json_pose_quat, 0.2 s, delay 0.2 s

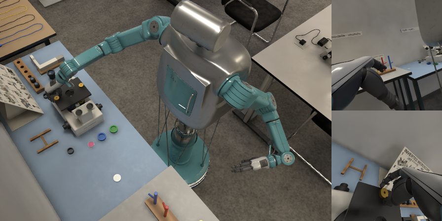R 551 -474 178, 1 -1 -100, 90 -44 1, 9, tips 0 29 125, 30 62 126, 6 45 69. L 45 399 150, 46 -58 -67, -83 -1 -55, 96, tips 15 12 123, 21 -106 124, 4 -106 125. Base. Camera 735 543 1471, -39 -39 -84, -77 64 6
{"right": {"position": [0.551, -0.474, 0.178], "rotation": [0.006, 0.849, 0.528, 0.002], "gripper": 0.009, "thumb": [0.000, 0.029, 0.125], "index": [0.030, 0.062, 0.126], "middle": [0.006, 0.045, 0.069]}, "left": {"position": [0.045, 0.399, 0.150], "rotation": [0.011, 0.586, -0.703, 0.403], "gripper": 0.096, "thumb": [0.015, 0.012, 0.123], "index": [0.021, -0.106, 0.124], "middle": [0.004, -0.106, 0.125]}, "base": [0.000, 0.000, 0.000]}

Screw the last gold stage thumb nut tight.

{"right": {"gripper": 0.000, "thumb": [0.009, 0.039, 0.124], "index": [0.025, 0.051, 0.124], "middle": [0.006, 0.045, 0.068]}}
